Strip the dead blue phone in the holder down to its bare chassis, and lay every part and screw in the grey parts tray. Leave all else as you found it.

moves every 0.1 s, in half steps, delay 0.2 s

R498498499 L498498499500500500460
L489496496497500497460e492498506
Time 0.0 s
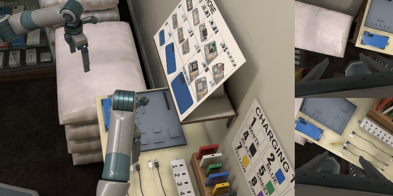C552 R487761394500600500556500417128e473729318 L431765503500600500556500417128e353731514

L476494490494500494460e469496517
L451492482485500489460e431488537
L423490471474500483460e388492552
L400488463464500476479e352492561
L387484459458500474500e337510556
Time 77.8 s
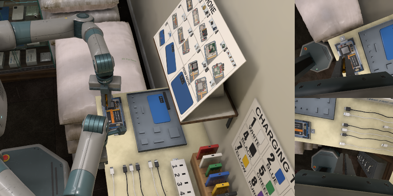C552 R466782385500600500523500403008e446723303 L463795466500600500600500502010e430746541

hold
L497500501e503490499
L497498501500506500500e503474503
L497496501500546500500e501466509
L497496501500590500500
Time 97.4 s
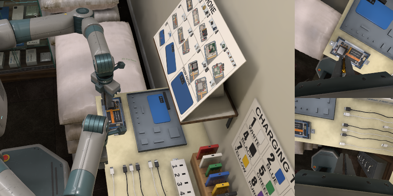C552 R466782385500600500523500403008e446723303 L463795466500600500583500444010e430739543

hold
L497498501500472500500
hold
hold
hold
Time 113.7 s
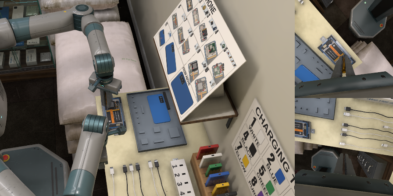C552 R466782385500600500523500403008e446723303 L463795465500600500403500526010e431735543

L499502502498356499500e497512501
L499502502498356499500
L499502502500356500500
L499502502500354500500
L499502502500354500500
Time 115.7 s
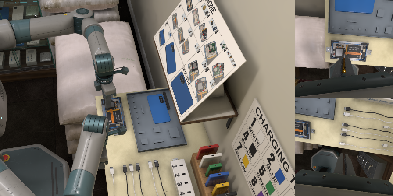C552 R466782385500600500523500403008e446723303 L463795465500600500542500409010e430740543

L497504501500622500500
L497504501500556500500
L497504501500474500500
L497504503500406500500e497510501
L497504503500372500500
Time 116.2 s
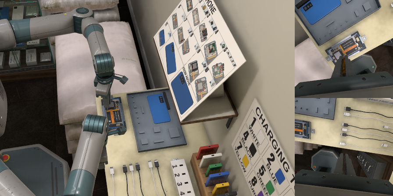C552 R466782385500600500523500403008e446723303 L463795465500600500484500401010e430739543

L497502503500358500500
L497500501500352500500
L497498501500350500500e501510496
L497496501498348499500
L497494501498348499500
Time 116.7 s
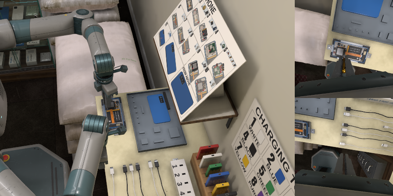C552 R466782385500600500523500403008e446723303 L463795466500600500563500422010e430741542

L497494501498364499500
L497494503500442500500e501478504
L497496503500530500500e503462505
L496496505501600498500
L496498505500634500500
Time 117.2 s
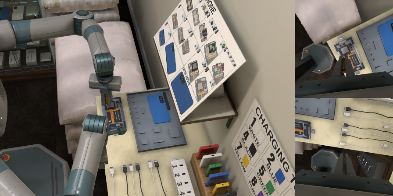C552 R466782385500600500523500403008e446723303 L463794466500600500600500490010e430742542

L496498507500646500500
L495498509500648500500
L492498510500650500500e494488511
L492498510500650500500
L492496512500652500500
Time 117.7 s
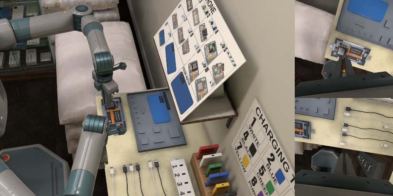C552 R466782385500600500523500403008e446723303 L463794467500600500555500417010e430737544

L494496513500652500500
L493496515500652500500
L491498514500650500500
L489498513501652498500
L489500513501652498500e494488511
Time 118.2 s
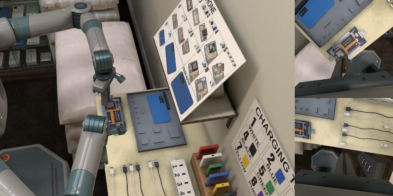C552 R466782385500600500523500403008e446723303 L462794469500600500457500410010e429735546

L491500514501652498500
L491500516500652500500
L493498515500652500500
L493496515500652500500
L492498512500652500500
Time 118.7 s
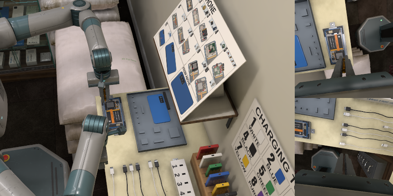C552 R466782385500600500523500403008e446724303 L460794471500600500400500490010e427733549

L492498512501652498500e492494510
L492498510501652498500e492494510
L492498510500652500500e496490507
L493500508500650500500
L496498507500650500500
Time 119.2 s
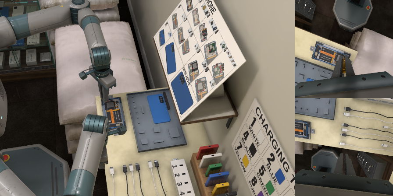C552 R466782385500600500523500403008e446723303 L459794474500600500440500580010e426732551

L497496503500652500500
L497498501500652500500
L497502501500652500500e501498498
L499504502500644500500
L499502504500606500500
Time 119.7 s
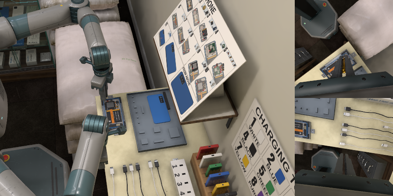C552 R466782385500600500523500403008e446724303 L459794474500600500538500593010e425732552

L497502501500562500500
L497498501
L497498501
hold
hold
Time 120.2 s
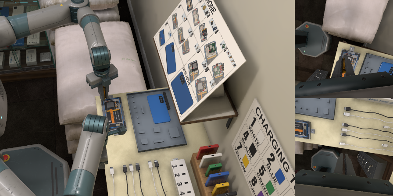C552 R466782385500600500523500403008e446723303 L459794475500600500582500558010e425731552

L497500501500510500500
L497504501500518500500
L497506501
L497508501498502499500
L497504501498458499500
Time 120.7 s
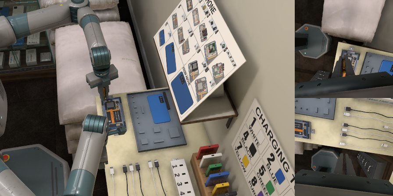C552 R466782385500600500523500403008e446723303 L459795475500600500585500553010e425731552

L497504501498410499500
L497504501500374500500
L498504499500356500500e501508498
L498504499500348500500
L498504499500346500500
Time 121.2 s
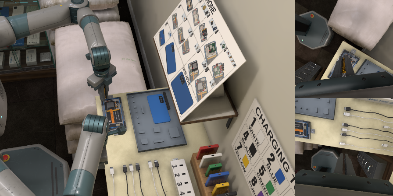C552 R466782385500600500523500403008e446723303 L459795475500600500555500584010e425733553

L498504499500344500500
L498504499500344500500e501510498
L498504499500344500500
L497504501500344500500
L497504501500344500500
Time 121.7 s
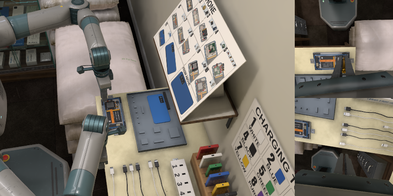C552 R466782385500600500523500403008e446723303 L459795474500600500456500590010e425734552

L497504501500344500500e500508500
L499504502500344500500
L499504502500344500500
L499504502500344500500
L499504502500344500500
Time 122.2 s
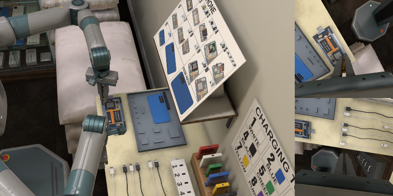C552 R466782385500600500523500403008e446723302 L459795474500600500400500507010e425735552

L499504502500344500500
L499504504500344500500e501508498
L497504503500344500500
L497504503498344499500
L497504503498344499500
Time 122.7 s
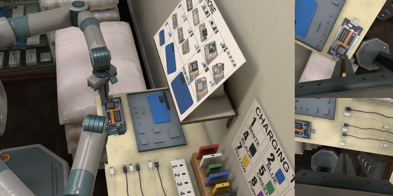C552 R466782385500600500523500403008e446723303 L459795474500600500444500417010e425737551

L497504503498344499500
L497504503499344502500
L497504503499344502500
L497504503499344502500e498514499
L495504503500344500500
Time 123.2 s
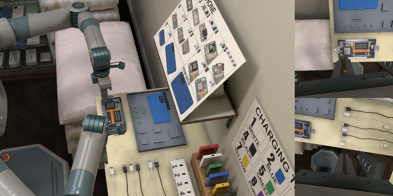C552 R466782385500600500523500403008e446723303 L459795474500600500543500410010e425739551

L495504503500344500500
L496504501500352500500
L496504501500392500500
L496504501500436500500
hold
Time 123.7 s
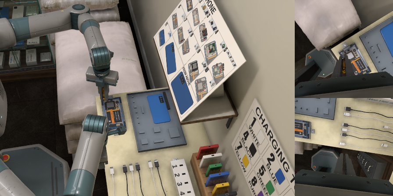C552 R466782385500600500523500403008e446723303 L459795475500600500600500490010e425741551

hold
L497504501
hold
L497502501
L497500501
L497496501500508500500
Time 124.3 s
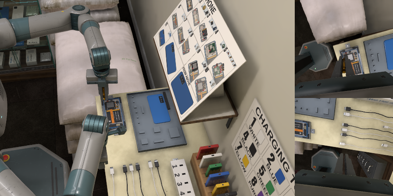C552 R466782385500600500523500403008e446723303 L459795475500600500600500509010e425742551

L497496501500546500500
L498494499500590500500e501486503
L497496501500626500500
L499496502500644500500
L499498502500650500500
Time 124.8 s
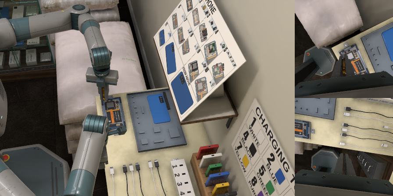C552 R466782385500600500523500403008e446723303 L459795475500600500598500481010e425741551

L500498500500652500500
L498498499500652500500
L498498499500652500500
L498498499500654500500e503486499
L498500499500654500500
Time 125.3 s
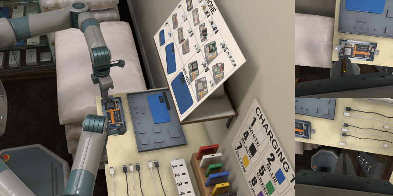C552 R466782385500600500523500403008e446723303 L459794474500600500536500407010e425739551

L497498501500654500500
L497500501500652500500
L497498501500652500500
L497498501500654500500
L496498501501654498500
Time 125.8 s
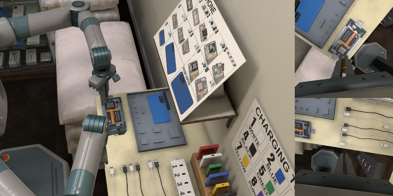C552 R466782385500600500523500403008e446723303 L459795474500600500438500422010e425737551

L496498501501654498500e499490504
L496498501501654498500
L497498501500654500500
L497498501500654500500
L497498501500654500500
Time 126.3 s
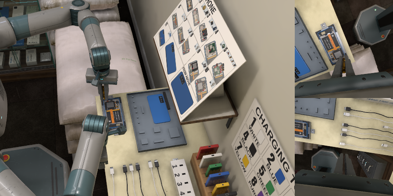C552 R466782385500600500523500403008e446723303 L459794474500600500401500514010e425735552

L497498501500654500500
L497498501500652500500e499492504
L497498501500652500500
L497500501500652500500
L497500501500654500500
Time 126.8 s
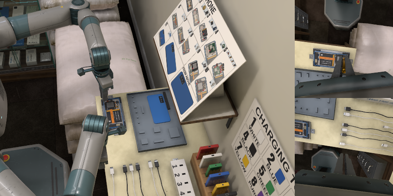C552 R466782385500600500523500403008e446723303 L459794474500600500453500588010e425734552

L497500503500654500500
L499500504500654500500
L499500504500646500500e500496500
L497502501500608500500
L498504499500556500500
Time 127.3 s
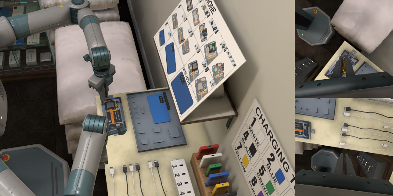C552 R466782385500600500523500403008e446723303 L459795475500600500561500580010e425733552

L498504499500480500500
L498504499498418499500
L498504499498374499500
L498504499498356499500e501506498
L498502499500348500500
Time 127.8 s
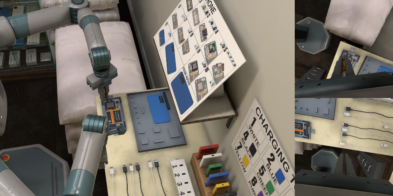C552 R466782385500600500523500403008e446723303 L459795475500600500568500573010e425733552

L498502499500344500500
L498502499500344500500
L498502499498344499500
L498502499498344499500
L498502499498344499500
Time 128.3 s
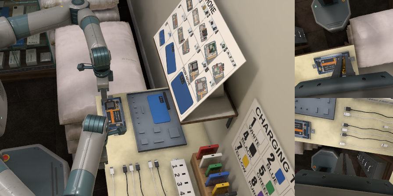C552 R466782385500600500523500403008e446723303 L459795474500600500474500597010e425734552

L498502499500342500500
L498502499500342500500e501508496
L498502499500342500500
L498502499500344500500
L498502499500344500500
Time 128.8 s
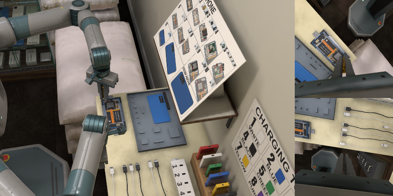C552 R466782385500600500523500403008e446723303 L459795474500600500403500526010e425736552

L500502500498344499500
L500502500498344499500e501508498
L499502502498344499500
L499502502498342499500
L497502501498342499500
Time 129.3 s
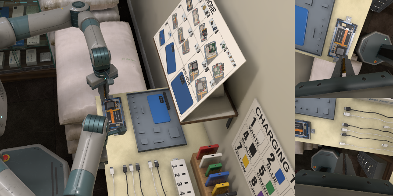C552 R466782385500600500523500403008e446723303 L459795474500600500429500430010e425737551

L497502501500342500500
L497502501500344500500
L497502501500344500500
L497502501498344499500
L497502501498344499500
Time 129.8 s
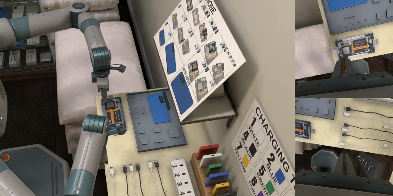C552 R466782385500600500523500403008e446723303 L459795474500600500525500403010e425739551

L497502501498344499500e495514503
L497502501498342499500
L497504501500350500500
L497504501500390500500
L497504501500434500500
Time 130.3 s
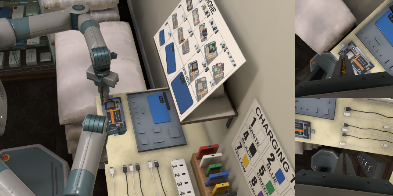C552 R466782385500600500523500403008e446723303 L459795475500600500596500473010e425741551

hold
hold
hold
hold
L497498501
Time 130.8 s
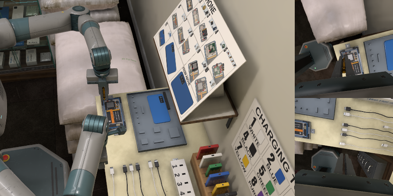C552 R466782385500600500523500403008e446723303 L459795475500600500599500510010e425743551

L497494501500506500500
L497494501500546500500
L497494501500590500500
L497496501500626500500
L499498502500644500500e501486503
L500498500500650500500
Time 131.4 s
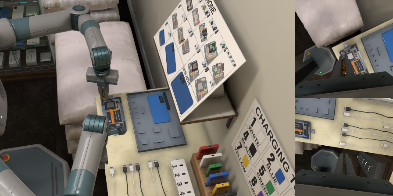C552 R466782385500600500523500403008e446723303 L459794475500600500600500492010e425742551

L500498500500652500500
L498498499500654500500
L498498499500654500500
L497500501500654500500
L497498501500654500500e502488501
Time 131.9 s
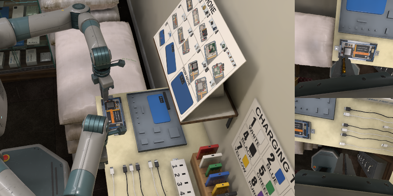C552 R466782385500600500523500403008e446723302 L460794475500600500537500407010e425740551

L497498501500654500500
L496498499500654500500
L498498499500654500500
L496498499500654500500
L498500499500654500500e499492502
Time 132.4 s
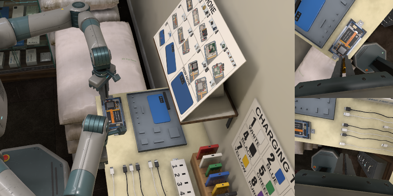C552 R466782385500600500523500403008e446723303 L459794474500600500439500421010e425738551

L498500499500652500500
L497500501500652500500
L497498501500654500500
L496498501498654499500
L496496501498654499500
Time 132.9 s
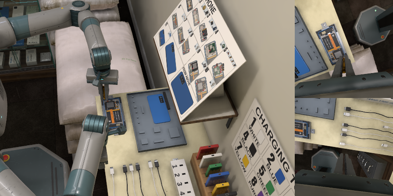C552 R466782385500600500523500403008e446723303 L459795474500600500401500513010e425736551

L496498501500654500500e499492504
L497498501501654498500
L497498501501654498500
L497498501500654500500
L497498503500654500500
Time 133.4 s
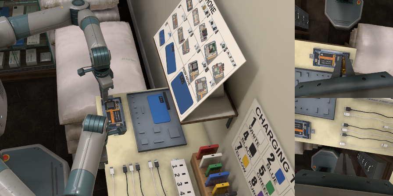C552 R466782385500600500523500403008e446723302 L459794474500600500461500592010e425735552

L499498504500654500500
L499498504500654500500
L499500502500646500500e499494504
L497502501500606500500
L497504501500554500500
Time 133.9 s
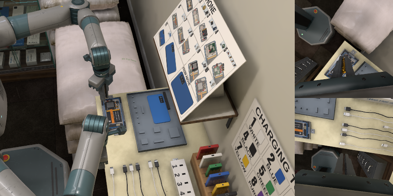C552 R466782385500600500523500403008e446723302 L459794475500600500560500580010e425734552

L497504501500480500500
L497502501500418500500
L498502499500376500500
L496502499500356500500e500510500
L496502499498348499500
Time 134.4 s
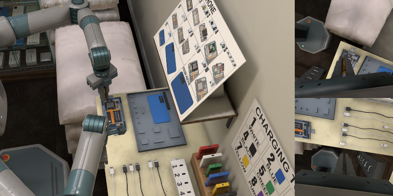C552 R466782385500600500523500403008e446723302 L459795475500600500567500574010e425733552

L496502499498346499500
L498502499498344499500
L498502499500344500500e501510498
L498502499500344500500
L496502499500344500500
